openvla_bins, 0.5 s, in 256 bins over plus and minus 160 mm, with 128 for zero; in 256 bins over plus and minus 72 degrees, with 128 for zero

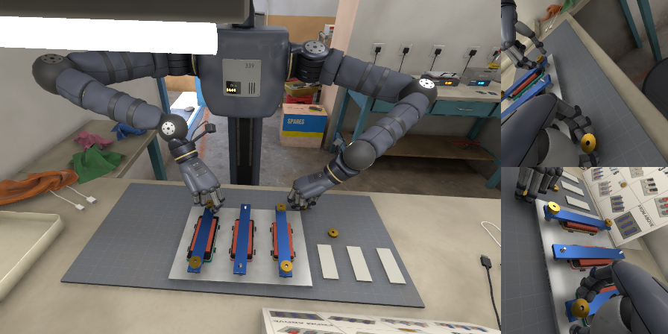R -115 100 653, -3 80 60, 71 44 -55, 36, tips 12 20 124, 25 72 125, 7 70 124, -10 41 59, -22 40 53. L 158 113 706, -3 80 60, 100 5 -2, 20, tips 15 -27 125, 24 -62 126, 7 -62 126, -10 -40 66, -21 -39 59. Base. Camera 533, 2 -80 -60

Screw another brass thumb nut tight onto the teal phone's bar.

128 128 127 129 92 100 102 129 129 128 128 127 129 128 129 128 128 127 132 128 128 130 128 128 128 128 128 128 7 129 115 124 127 134 126 127 133 126 128 128 125 129 127 125 128 128 128
